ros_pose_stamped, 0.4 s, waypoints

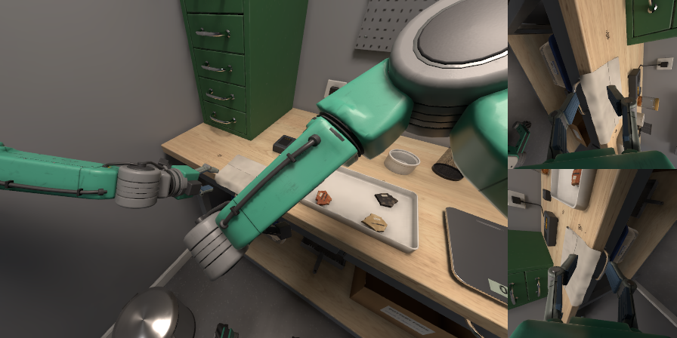R 413 29 28, 77 -27 -58, -55 19 -81, 48. L 499 196 27, 72 -37 -59, 53 -26 81, 48. Base. Head 8 42. Camera 126 15 421, 74 10 -67, 13 -99 0
right_pose: {position: {x: 0.4132, y: 0.0291, z: 0.0276}, orientation: {x: -0.518, y: 0.724, z: -0.372, w: 0.263}}
right_gripper: {position: 0.0480}
left_pose: {position: {x: 0.4995, y: 0.1958, z: 0.0267}, orientation: {x: 0.757, y: 0.469, z: 0.237, w: 0.388}}
left_gripper: {position: 0.0479}
base: {forward: 0.0000, left: 0.0000, turn_left: 0.000}
head: {pan: 0.132, tilt: 0.724}

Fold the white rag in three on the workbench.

right_pose: {position: {x: 0.4215, y: 0.0302, z: 0.0206}, orientation: {x: -0.518, y: 0.725, z: -0.370, w: 0.264}}
right_gripper: {position: 0.0510}
left_pose: {position: {x: 0.5091, y: 0.1952, z: 0.0176}, orientation: {x: 0.758, y: 0.469, z: 0.237, w: 0.387}}
left_gripper: {position: 0.0529}
base: {forward: 0.0002, left: 0.0002, turn_left: 0.000}
head: {pan: 0.129, tilt: 0.722}
